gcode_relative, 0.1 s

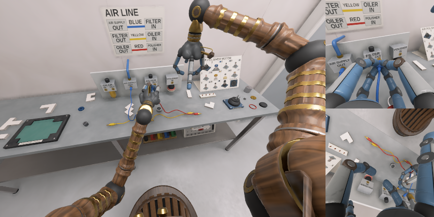R 670 -255 340, 1 1 -100, 26 97 1, 34, tips 0 -27 163, 142 0 161, 0 26 162, -146 0 158. L 741 -52 216, 96 -26 -10, -14 -76 63, 11, tips 0 14 178, 16 0 178, 1 -16 178, -15 0 179. Base. Camera 115 -16 670, 68 -11 -73, -17 -99 0

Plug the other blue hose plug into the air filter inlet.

T1 G91 G1 X-6.3 Y-9.7 Z-2.6 A0.1 B-0.1 C5.7 S33.2
T1 M100 (index) -2.7 0.0 1.5
T2 G91 G1 X11.2 Y7.6 Z-14.6 A1.1 B0.3 C4.1 S0.0
